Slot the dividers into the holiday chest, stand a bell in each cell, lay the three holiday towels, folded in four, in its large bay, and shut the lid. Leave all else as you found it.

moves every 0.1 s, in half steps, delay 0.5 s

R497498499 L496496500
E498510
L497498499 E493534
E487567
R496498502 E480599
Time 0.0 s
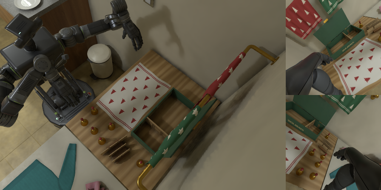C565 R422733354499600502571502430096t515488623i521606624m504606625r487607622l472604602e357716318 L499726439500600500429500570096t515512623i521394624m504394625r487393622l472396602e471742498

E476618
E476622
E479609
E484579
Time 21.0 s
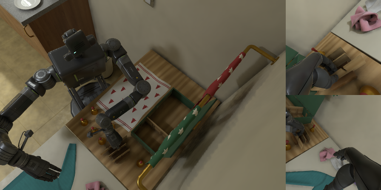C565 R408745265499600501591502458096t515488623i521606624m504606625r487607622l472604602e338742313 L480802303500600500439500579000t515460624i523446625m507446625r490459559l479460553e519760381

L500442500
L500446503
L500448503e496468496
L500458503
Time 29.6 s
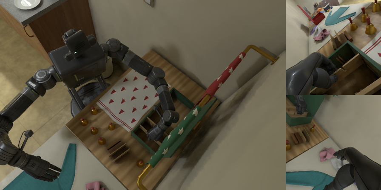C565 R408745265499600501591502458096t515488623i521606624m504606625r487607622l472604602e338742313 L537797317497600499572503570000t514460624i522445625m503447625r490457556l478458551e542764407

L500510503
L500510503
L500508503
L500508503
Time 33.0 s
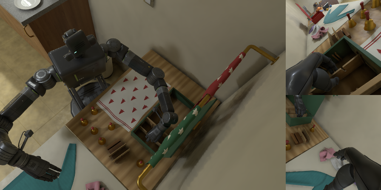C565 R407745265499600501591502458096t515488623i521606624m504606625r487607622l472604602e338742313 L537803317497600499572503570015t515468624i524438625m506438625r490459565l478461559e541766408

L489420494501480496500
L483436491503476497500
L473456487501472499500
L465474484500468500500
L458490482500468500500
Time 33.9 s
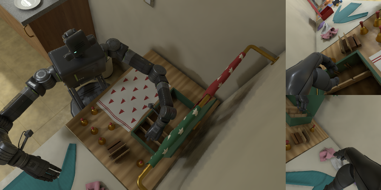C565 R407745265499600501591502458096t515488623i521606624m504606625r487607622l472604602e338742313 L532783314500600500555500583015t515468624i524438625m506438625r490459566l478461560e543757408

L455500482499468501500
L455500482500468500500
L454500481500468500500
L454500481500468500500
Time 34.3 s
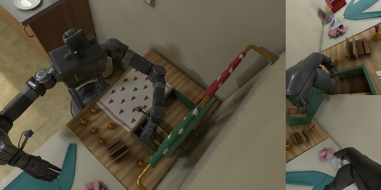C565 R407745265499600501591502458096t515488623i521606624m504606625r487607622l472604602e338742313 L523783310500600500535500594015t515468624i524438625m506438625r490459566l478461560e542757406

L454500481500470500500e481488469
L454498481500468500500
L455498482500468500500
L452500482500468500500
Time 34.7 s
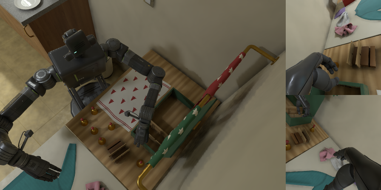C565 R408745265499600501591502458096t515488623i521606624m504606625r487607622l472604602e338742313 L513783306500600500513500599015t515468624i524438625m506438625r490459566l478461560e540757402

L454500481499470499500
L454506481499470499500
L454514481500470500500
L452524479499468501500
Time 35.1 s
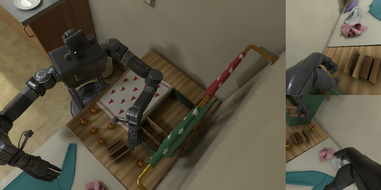C565 R407745265499600501591502458096t515488623i521606624m504606625r487607622l472604602e338742313 L504783302500600500490500599015t515468624i524438625m506438625r490459566l478461560e535755395

L452534479500468500500
L454538478500470500500
L458536480500474500500
L468530484500478500500e455506471
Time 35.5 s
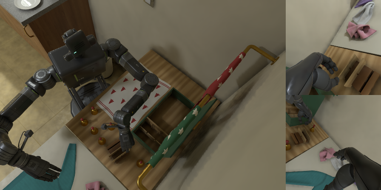C565 R407745265499600501591502458096t515488623i521606624m504606625r487607622l472604602e338742313 L494785297500600500468500595015t515468624i524438625m506438625r490459566l478461560e527754386

L476522490500484500500
L486510494499490499500
L494504500
hold
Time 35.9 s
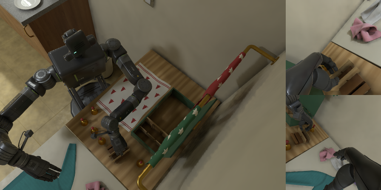C565 R407745265499600501591502458096t515488623i521606624m504606625r487607622l472604602e338742313 L484792293500600500448500585015t515468624i524438625m506438625r490459566l478461560e516757378

hold
hold
L501500501
L501504501
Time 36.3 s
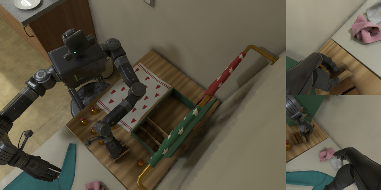C565 R407745265499600501591501458096t515488623i521606624m504606625r487607622l472604602e338742313 L480796290500600500439500579015t515468624i524438625m506438625r490459566l478461560e511758375

L503508503
L501510504
L500510503
L500508503501500501500
L500508503
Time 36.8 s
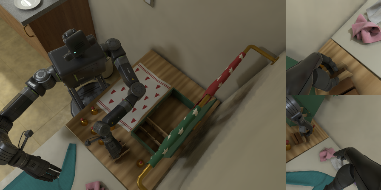C565 R407745265499600501591501458096t515488623i521606624m504606625r487607622l472604602e338742313 L480797290500600500439500579015t515468624i524438625m506438625r490459566l478461560e511758375

L500510503
L500510503
L500510503
L500508503
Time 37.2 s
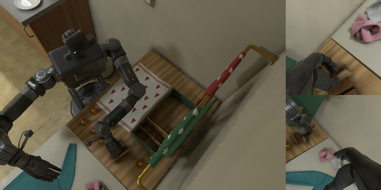C565 R408745265499600501591502458096t515488623i521606624m504606625r487607622l472604602e338742313 L480799290500600500439500579015t515468624i524438625m506438625r490459566l478461560e511760376

L501508501
L501504501
hold
hold
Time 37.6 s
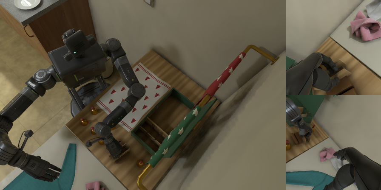C565 R407745265499600501591502458096t515488623i521606624m504606625r487607622l472604602e338742313 L480802290500600501439499579015t515468624i524438625m506438625r490459566l478461560e511761376

Lt500498500i500501500m500502500
Lm500501500
L501498504t501492498i499504499m500504499r500500499l501500499
Lt500498500i500503500m500502500r500501500l501500500
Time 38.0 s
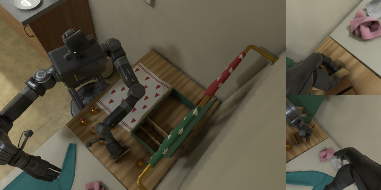C565 R407745265499600501591502458096t515488623i521606624m504606625r487607622l472604602e338742313 L480803290500600501439499579015t515468624i524438625m506438625r490459566l478461560e511762376

Lt501495499i499502500m500503499r500500499
Lt500503501i500499501m500500501r500500501
Lt500499500i500501500m500501500
Lt500493498i500504499m500504499r500500498l500499498
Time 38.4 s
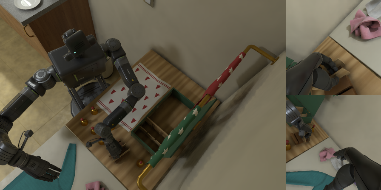C565 R407745265499600501591501458096t515488623i521606624m504606625r487607622l472604602e338742313 L480803290500600500439499579010t515465624i524439625m506440625r490459566l478461559e511762376

Lt499498501i500504500m500504500r500501500l500499500
Lt500498501i500504500m500502500l500500501
Lt500498499i500501499m500501499r500500501l500500501
Lt502487495i499504498m500504497r500499498l500500498
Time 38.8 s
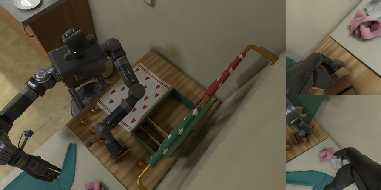C565 R407745265499600501591502458096t515488623i521606624m504606625r487607622l472604602e338742313 L480803290500600500439499579007t516463624i523441625m506442625r490460566l479461559e511762376

Lt503480490i498507496m500508495r500500497
Li498508497r500500497l501500497
Lt502482492i498509497m499510496r500500497l501499498
Lr500500497l501499498
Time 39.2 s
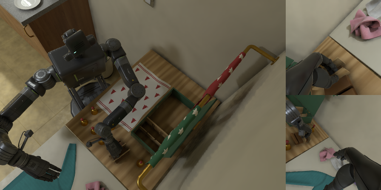C565 R407745265499600501591501458096t515488623i521606624m504606625r487607622l472604602e338742313 L480803290500600500439499579003t515462625i524444625m506444625r490460566l479461560e511762376

Lr500500497l500500498
Lr500500497l500500498
hold
Lr500499497l500499498
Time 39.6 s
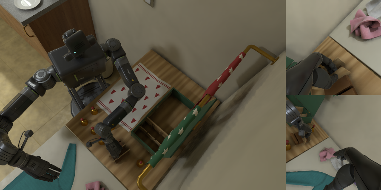C565 R407745265499600501591502458096t515488623i521606624m504606625r487607622l472604602e338742313 L480804290500600500439499579000t516459623i523444624m507444624r490460562l479460556e511762376

hold
hold
L500478503r500499499l500499498
L500456503
L501434504
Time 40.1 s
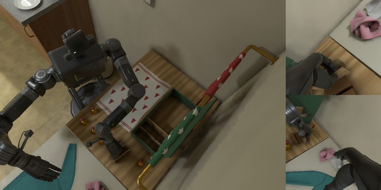C565 R407745265499600501591502458096t515488623i521606624m504606625r487607622l472604602e338742313 L480803290500600500439499579000t515459623i523445625m506445625r490460559l479460554e511762376

L504422504r499499499e502456493
L504418504e499452493
L506418503500498500500e497452494
L513430507
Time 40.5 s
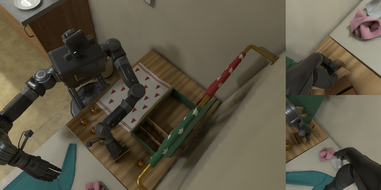C565 R408745265499600501591502458096t515488623i521606624m504606625r487607622l472604602e338742313 L480801290500600500439499579000t515459623i523445625m506445625r490459557l478458552e511760376

L527442510500498500500
L546462513500496500500
L562476518500494500500
L573492521500492500500
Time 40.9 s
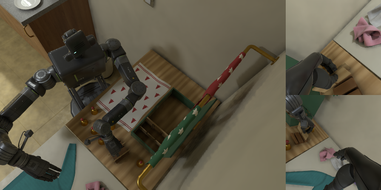C565 R407745265499600501591501458096t515488623i521606624m504606625r487607622l472604602e338742313 L481786291500600500439499579000t515459623i523444625m506445625r490458556l478458551e511751375

L577498522500492500500
L577500525500492500500
L577498525500492500500e538498533
L577498522500490500500
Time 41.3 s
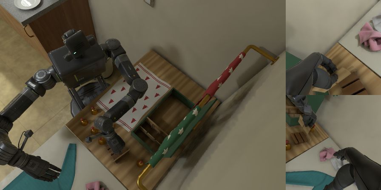C565 R407745265499600501591501458096t515488623i521606624m504606625r487607622l472604602e339742313 L488776292500600500437500578000t515459623i523444625m506445625r490458556l478458551e516747377

L579496521500490500500
L580498522500492500500
L579498524500492500500
L576498524499492499500
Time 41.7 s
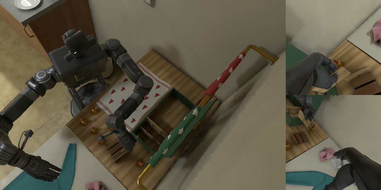C565 R408745265499600501591502458096t515488623i521606624m504606625r487607622l472604602e338742313 L504775296500600500433499574000t515459623i523444625m506445625r490458556l478458551e525748384

L575500525499492499500
L568508524500494500500e522502529
L558514522500496500500
L542514520
